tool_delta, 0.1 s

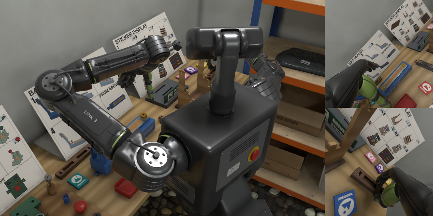R 271 878 1502, 10 98 18, -86 -1 51, 24, tips 15 27 124, 24 66 126, 6 66 125, -10 43 56, -22 42 51. L -75 642 955, 0 100 0, 67 0 -74, 96, tips 15 12 123, 21 -106 124, 4 -106 125, -13 -107 122, -28 -104 102. Base. Camera 946, 0 60 80, 100 0 0

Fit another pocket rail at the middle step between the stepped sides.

R505476456500501502485t503527490i498485495m499487495r499500500l500500500 L500501500500500500500 B500500500
